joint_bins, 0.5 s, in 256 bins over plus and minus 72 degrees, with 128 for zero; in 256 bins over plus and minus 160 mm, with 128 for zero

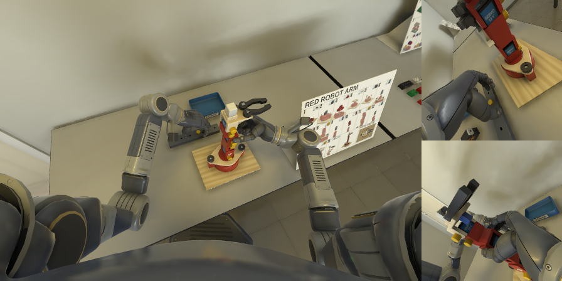R joints 78 17 -79 85 108 -77 -3, 400 -54 960, -40 92 1, 91 40 3, 42, tips 16 14 125, 25 71 125, 7 71 125, -10 43 56, -22 42 51. L joints 8 19 -16 89 36 -87 -57, 463 74 823, 1 3 -100, -35 94 2, 52, tips 15 -13 125, 24 -80 126, 6 -80 125, -10 -40 66, -21 -39 60. Torso joints 596. Base. Head 2 61. Camera 98 2 1440, 48 2 -87, 3 -100 0

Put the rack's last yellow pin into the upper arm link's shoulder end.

129 128 128 128 128 128 128 73 128 128 128 128 128 128 128 128 128 128 128 128 128 128 128 127 148 133 84 145 135 114 138 128 128 128 128 128 128 128 128 128 128 128 128 128 128 128 128 128 128 128 128 128
